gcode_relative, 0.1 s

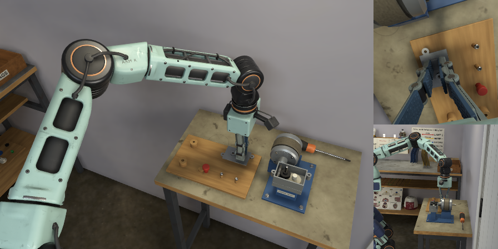R 511 -332 41, 0 -2 -100, -95 30 -1, 13. Base. Camera -95 -310 773, 69 15 -71, 14 -99 -8

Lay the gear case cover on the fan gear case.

G91 G1 X-4.3 Y1.3 Z13.0 A0.0 B0.0 C0.0 S0.0
